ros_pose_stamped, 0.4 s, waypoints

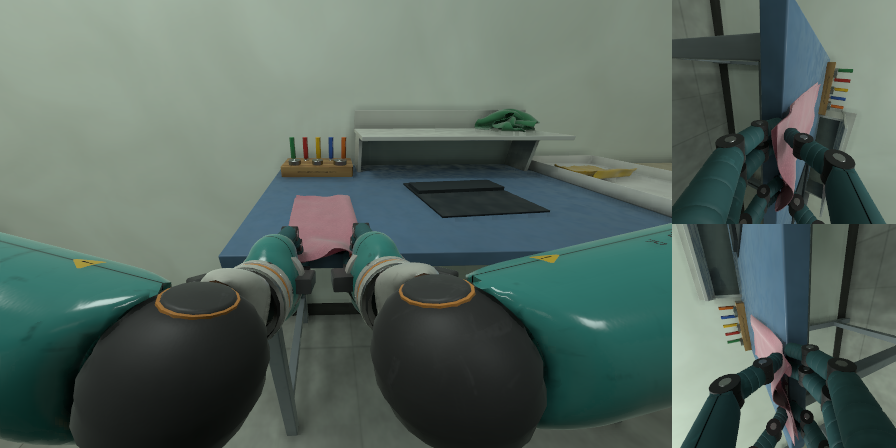R 477 -30 860, 91 10 -41, -41 -1 -91, 0, tips 0 -9 146, 12 9 147, -12 6 147. L 473 59 860, 91 -4 -41, 41 2 91, 0, tips 0 8 147, 12 -9 149, -12 -7 148. Base. Head 0 28. Camera 199 0 1063, 88 0 -48, 0 -100 0
right_pose: {position: {x: 0.4775, y: -0.0303, z: 0.8601}, orientation: {x: -0.615, y: 0.569, z: -0.358, w: 0.411}}
right_gripper: {position: 0.0000}
right_thumb: {thumb_x: 0.0000, thumb_y: -0.0086, thumb_z: 0.1457}
right_index: {index_x: 0.0115, index_y: 0.0088, index_z: 0.1470}
right_middle: {middle_x: -0.0115, middle_y: 0.0057, middle_z: 0.1473}
left_pose: {position: {x: 0.4732, y: 0.0590, z: 0.8596}, orientation: {x: 0.596, y: 0.589, z: 0.370, w: 0.400}}
left_gripper: {position: 0.0000}
left_thumb: {thumb_x: 0.0000, thumb_y: 0.0080, thumb_z: 0.1473}
left_index: {index_x: 0.0115, index_y: -0.0087, index_z: 0.1492}
left_middle: {middle_x: -0.0115, middle_y: -0.0072, middle_z: 0.1484}
base: {forward: 0.0000, left: 0.0000, turn_left: 0.000}
head: {pan: 0.000, tilt: 0.497}

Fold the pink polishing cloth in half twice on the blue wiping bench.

right_pose: {position: {x: 0.4789, y: -0.0302, z: 0.8599}, orientation: {x: -0.614, y: 0.570, z: -0.358, w: 0.411}}
right_thumb: {thumb_x: 0.0000, thumb_y: -0.0045, thumb_z: 0.1452}
right_index: {index_x: 0.0115, index_y: 0.0015, index_z: 0.1463}
right_middle: {middle_x: -0.0115, middle_y: 0.0001, middle_z: 0.1459}
left_pose: {position: {x: 0.4753, y: 0.0591, z: 0.8597}, orientation: {x: 0.596, y: 0.589, z: 0.370, w: 0.401}}
left_thumb: {thumb_x: 0.0000, thumb_y: -0.0047, thumb_z: 0.1413}
left_index: {index_x: 0.0115, index_y: 0.0043, index_z: 0.1433}
left_middle: {middle_x: -0.0115, middle_y: 0.0027, middle_z: 0.1440}
base: {forward: 0.0001, left: 0.0000, turn_left: 0.000}
